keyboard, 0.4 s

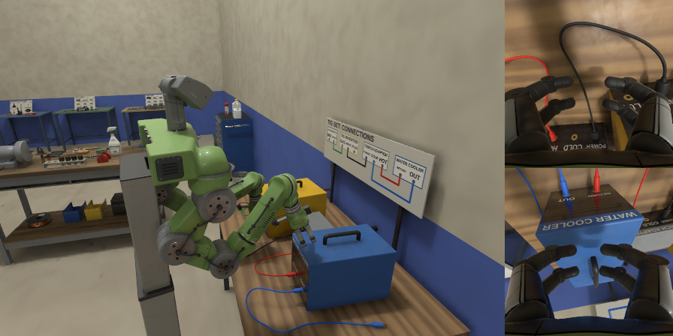R 186 605 878, 38 91 18, -12 -14 98, 30, tips 18 -23 131, 18 23 130, -18 23 131, -18 -23 131. L 1 760 1193, 1 100 -1, -8 1 100, 40, tips 18 28 131, 18 -28 131, -18 -28 131, -18 28 131. Base. Camera 877, -1 35 94, 100 2 0

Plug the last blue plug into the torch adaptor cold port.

R> d74 r32 w1 k1 e2 l2 x1 L> a31 r3 w20 e1
